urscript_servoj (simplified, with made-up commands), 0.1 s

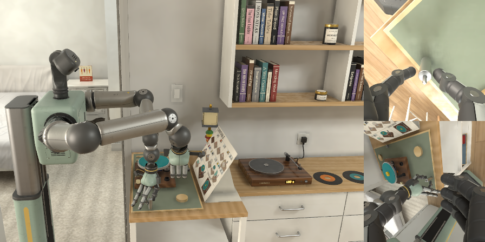R joints 132 64 -125 98 -61 46 -128, 539 -287 335, 7 61 -79, -9 -78 -61, 50, tips 0 -35 145, 23 33 147, 0 33 147, -23 33 146. L joints 96 -1 -115 95 -62 6 53, 436 -66 59, -4 -4 -100, 67 74 -5, 26, tips 0 23 145, 23 -98 133, 0 -21 147, -23 -102 129. Torso joints 749. Base. Camera 367 -1552 954, 13 94 -32, 99 -14 2
right: servoj([2.3032, 1.1149, -2.1768, 1.7098, -1.0673, 0.7942, -2.2373])
right: rq_move(153)
right: set_thumb([0.000, -0.035, 0.145])
right: set_index([0.023, 0.033, 0.147])
right: set_middle([0.000, 0.033, 0.147])
right: set_ring([-0.023, 0.033, 0.146])
left: servoj([1.6777, -0.0090, -2.0031, 1.6551, -1.0900, 0.0990, 0.9192])
left: rq_move(203)
left: set_thumb([0.000, 0.023, 0.145])
left: set_index([0.023, -0.098, 0.133])
left: set_middle([0.000, -0.021, 0.147])
left: set_ring([-0.023, -0.102, 0.129])
set_torso([0.749])
set_base([0.000, 0.000, 0.0000])

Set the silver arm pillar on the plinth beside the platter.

right: rq_move(154)
right: set_index([0.023, 0.033, 0.146])
left: servoj([1.6740, -0.0077, -2.0055, 1.6554, -1.0872, 0.0939, 0.9182])
left: rq_move(204)
left: set_thumb([0.000, 0.022, 0.145])
left: set_index([0.023, -0.102, 0.129])
left: set_ring([-0.023, -0.102, 0.130])
set_base([0.000, 0.000, 0.0001])
